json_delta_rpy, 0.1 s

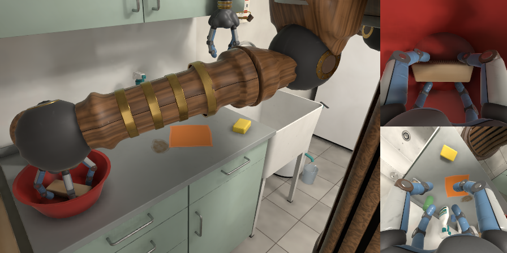R 659 -158 373, 0 0 -100, 0 100 0, 74, tips 0 -49 179, 45 0 179, 0 45 179, -45 0 179. L 630 592 33, 1 1 -100, -17 -99 -1, 100, tips 0 60 179, 59 0 179, 0 -60 179, -59 0 179. Camera -154 727 664, 66 -57 -49, -65 -76 1

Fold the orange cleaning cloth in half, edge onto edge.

{"right": {"position": {"x": -0.3, "y": 0.2, "z": -0.8}, "grip": 0.31, "thumb": {"thumb_x": 0.0, "thumb_y": 3.7, "thumb_z": 0.4}, "index": {"index_x": 1.6, "index_y": 0.0, "index_z": -0.1}, "middle": {"middle_x": 0.0, "middle_y": 1.6, "middle_z": -0.1}, "ring": {"ring_x": -1.6, "ring_y": 0.0, "ring_z": -0.1}}, "left": {"position": {"x": 0.1, "y": 0.3, "z": 1.8}}}
